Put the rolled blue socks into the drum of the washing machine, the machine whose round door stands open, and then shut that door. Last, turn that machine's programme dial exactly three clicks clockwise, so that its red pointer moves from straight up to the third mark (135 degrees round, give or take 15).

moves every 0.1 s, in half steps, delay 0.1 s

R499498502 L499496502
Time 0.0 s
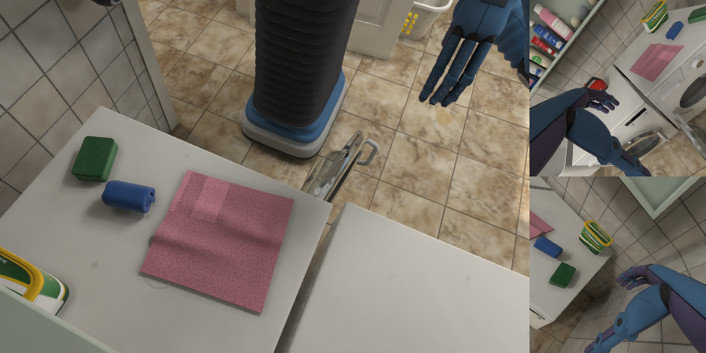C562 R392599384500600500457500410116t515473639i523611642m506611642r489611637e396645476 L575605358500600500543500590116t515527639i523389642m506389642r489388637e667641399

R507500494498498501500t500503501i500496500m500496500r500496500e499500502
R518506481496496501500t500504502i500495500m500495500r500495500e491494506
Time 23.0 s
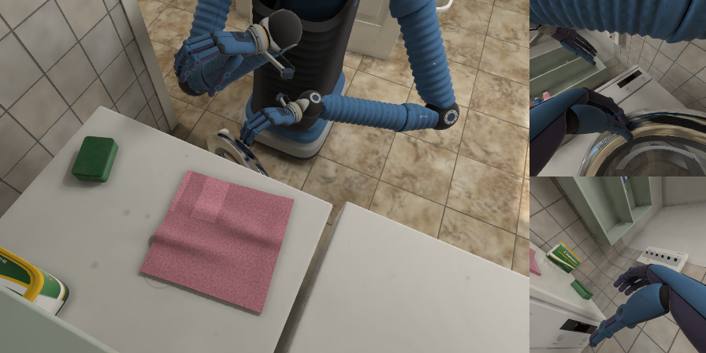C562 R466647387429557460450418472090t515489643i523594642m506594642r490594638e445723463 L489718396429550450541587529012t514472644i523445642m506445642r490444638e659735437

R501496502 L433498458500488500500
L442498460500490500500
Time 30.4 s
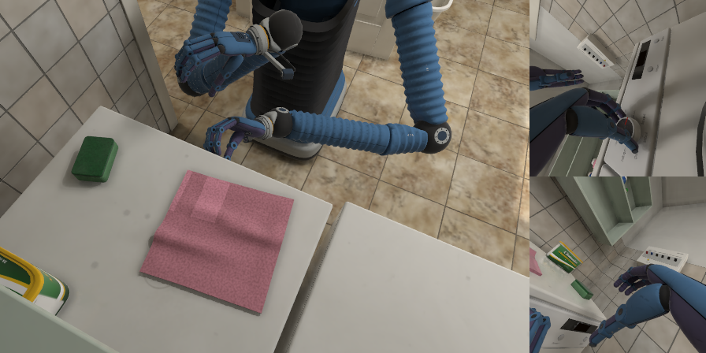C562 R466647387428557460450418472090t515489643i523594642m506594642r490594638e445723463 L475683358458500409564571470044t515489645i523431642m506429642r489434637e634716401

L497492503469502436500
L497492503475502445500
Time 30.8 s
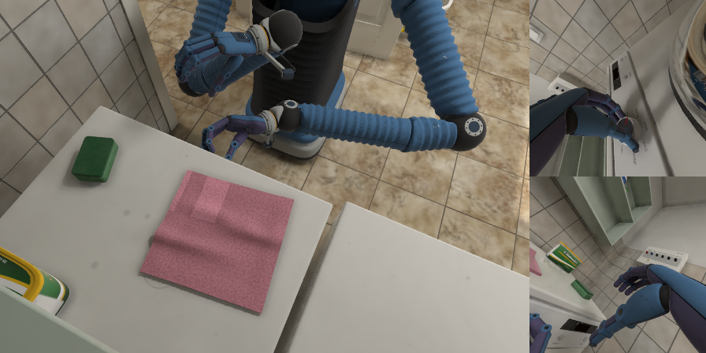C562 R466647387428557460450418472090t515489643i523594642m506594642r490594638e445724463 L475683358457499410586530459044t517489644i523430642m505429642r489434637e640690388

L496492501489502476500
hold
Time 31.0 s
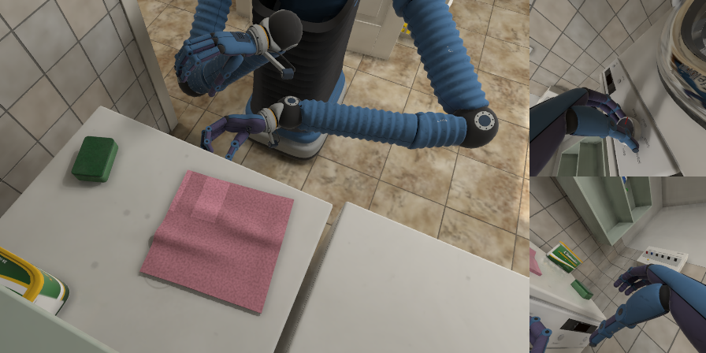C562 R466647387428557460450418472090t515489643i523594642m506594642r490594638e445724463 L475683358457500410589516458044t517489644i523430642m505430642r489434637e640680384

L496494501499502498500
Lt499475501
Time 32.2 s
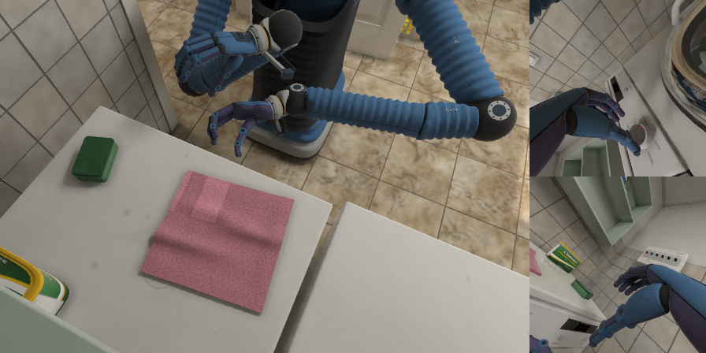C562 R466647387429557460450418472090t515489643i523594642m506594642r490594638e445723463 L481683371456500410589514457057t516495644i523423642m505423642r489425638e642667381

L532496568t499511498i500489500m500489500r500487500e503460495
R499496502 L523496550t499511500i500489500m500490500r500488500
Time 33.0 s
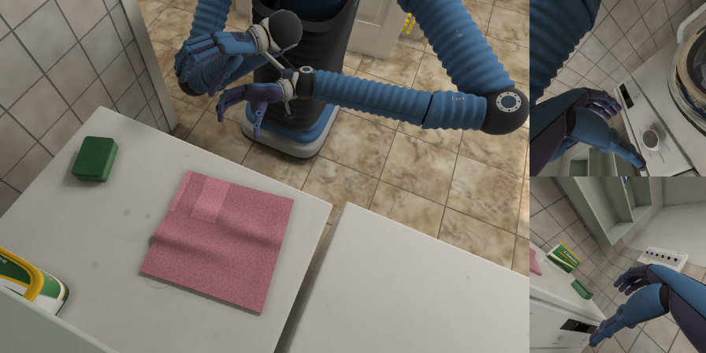C562 R466647387429557460450418472090t515489643i523594642m506594642r490594638e445723463 L487682384456500410589514457090t514512643i523407642m506407642r489406638e643658380

hold
hold
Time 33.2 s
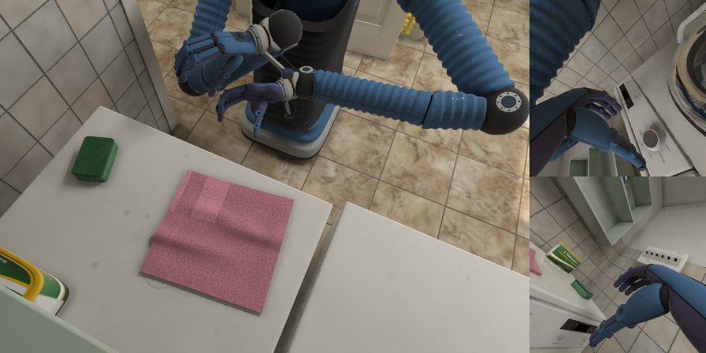C562 R466647387429557460450418472090t515489643i523594642m506594642r490594638e445723463 L487682384456500410589514457090t514512643i523407642m506407642r489406638e643658380

hold
hold
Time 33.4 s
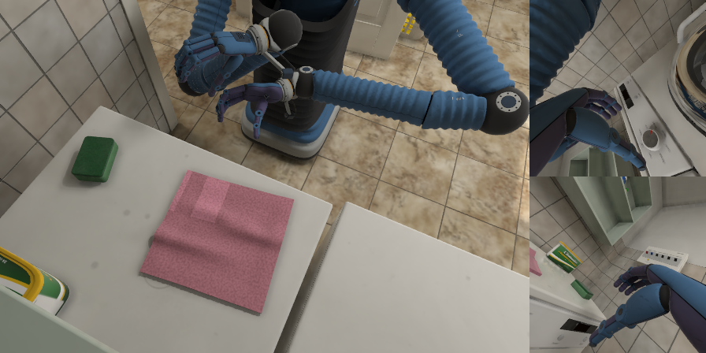C562 R466647387429557460450418472090t515489643i523594642m506594642r490594638e445723463 L487682384456500410589514457090t514512643i523407642m506407642r489406638e643658380

hold
hold
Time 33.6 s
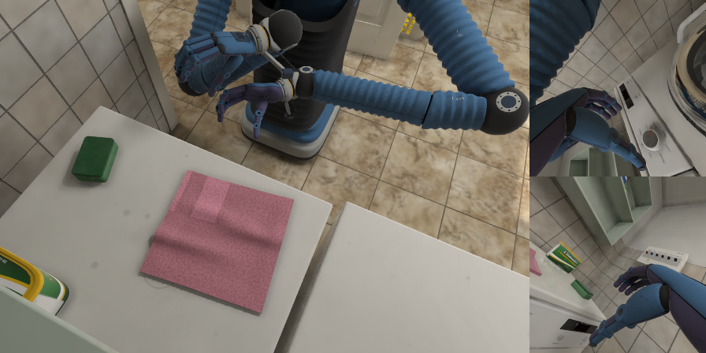C562 R466647387429557460450418472090t515489643i523594642m506594642r490594638e445723463 L487682384456500410589514457090t514512643i523407642m506407642r489406638e643658380

hold
hold
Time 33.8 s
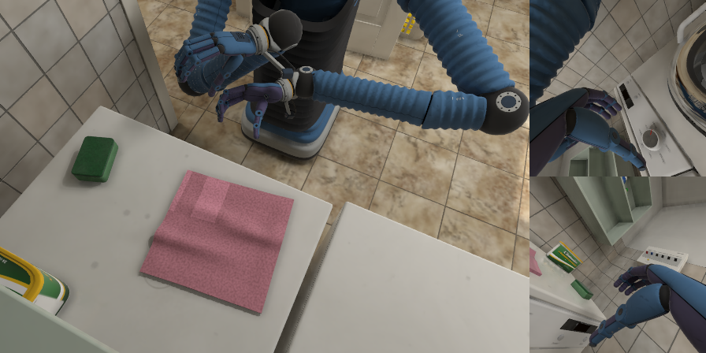C562 R466647387429557460450418472090t515489643i523594642m506594642r490594638e445723463 L487682384456500410589514457090t514512643i523407642m506407642r489406638e643658380

hold
hold
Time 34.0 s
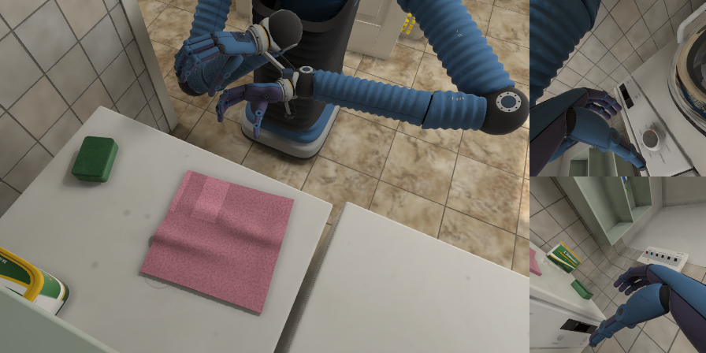C562 R466647387429557460450418472090t515489643i523594642m506594642r490594638e445723463 L487682384456500410589514457090t514512643i523407642m506407642r489406638e643658380

hold
hold
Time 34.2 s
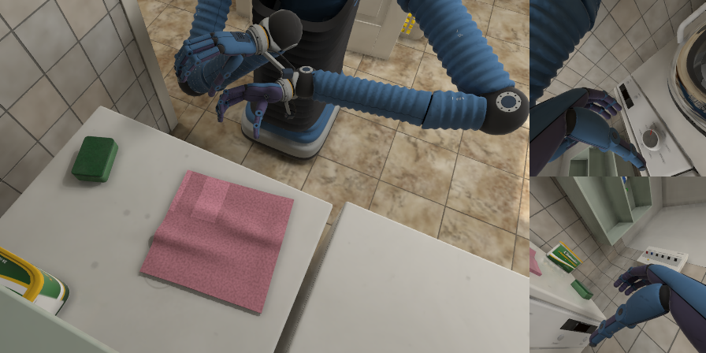C562 R466647387429557460450418472090t515489643i523594642m506594642r490594638e445723463 L487682384456500410589514457090t514512643i523407642m506407642r489406638e643658380

done
